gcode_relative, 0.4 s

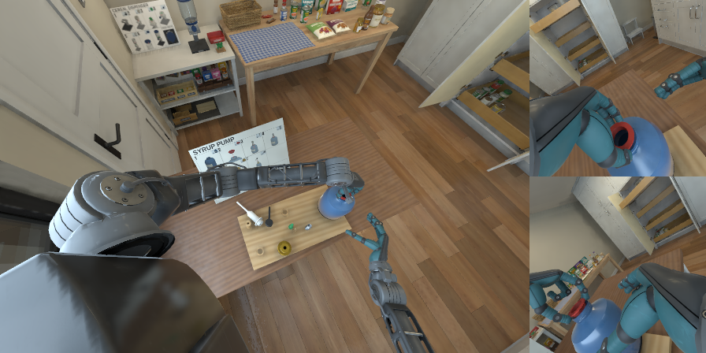R 570 -52 984, 6 96 -27, 100 -6 0, 96, tips 15 -12 123, 21 106 124, 4 106 125, -13 107 122. L 599 66 1010, -5 -9 -99, -97 24 2, 43, tips 16 -17 124, 24 -75 125, 6 -75 125, -10 -41 59. Base. Camera 196 51 1668, 25 36 -90, 82 -58 0

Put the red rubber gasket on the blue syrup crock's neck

T2 G91 G1 X0.5 Y-0.3 Z-6.0 A0.0 B0.0 C0.0 S27.8
